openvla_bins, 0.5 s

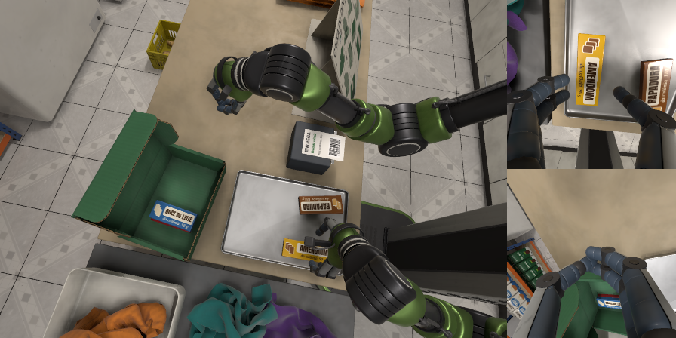R -75 -159 647, -32 18 93, 82 55 17, 0, tips 0 -1 143, 12 2 144, -12 1 145. L 157 190 637, -21 32 92, 17 -92 36, 58, tips 0 38 146, 12 -37 146, -12 -37 146. Base. Camera 727, 5 -34 -94

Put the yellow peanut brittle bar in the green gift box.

128 128 128 128 128 128 0 128 128 128 128 128 128 128 128 128 130 131 137 130 130 127 117 128 128 128 128 128 128 128 128 128 128 128 128
